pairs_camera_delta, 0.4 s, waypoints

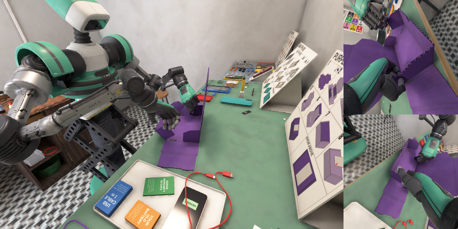R -27 70 536, 27 94 19, 36 -28 89, 0, tips 64 95 80, 23 79 104, 5 84 111, -13 78 105, -32 68 91. L 114 -13 756, 59 73 35, 9 -49 86, 0, tips 18 -37 106, 19 -51 108, 7 -45 62, -10 -43 56, -22 -42 51. Base. Camera 395, -8 -87 -49

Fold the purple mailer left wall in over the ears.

R: position x=+36 y=+21 z=+4 rotation rx=+3.6 ry=-7.2 rz=+11.3 thumb thumb_x=-1 thumb_y=+1 thumb_z=+0 index index_x=+1 index_y=+2 index_z=+1 middle middle_x=+0 middle_y=+1 middle_z=-1 ring ring_x=+0 ring_y=+0 ring_z=+0 little little_x=+0 little_y=+0 little_z=+0 | L: position x=+3 y=+4 z=+3 rotation rx=+0.2 ry=-0.2 rz=+0.2 thumb thumb_x=+5 thumb_y=-17 thumb_z=-8 index index_x=+5 index_y=+19 index_z=-16 middle middle_x=+0 middle_y=+0 middle_z=+0 ring ring_x=+0 ring_y=+0 ring_z=+0 little little_x=+1 little_y=+0 little_z=+0 | base forward=+0 left=+0 turn_left=+0.0
